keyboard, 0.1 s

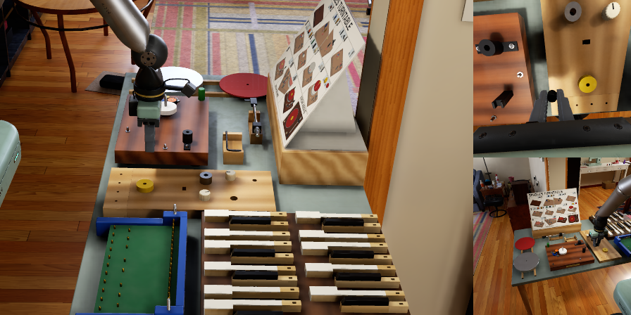R -157 819 1416, -1 100 0, 4 0 -100, 15. Base. Camera 1673, 2 51 86, 100 -5 0

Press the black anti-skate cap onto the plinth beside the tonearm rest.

> d9 w18 x15
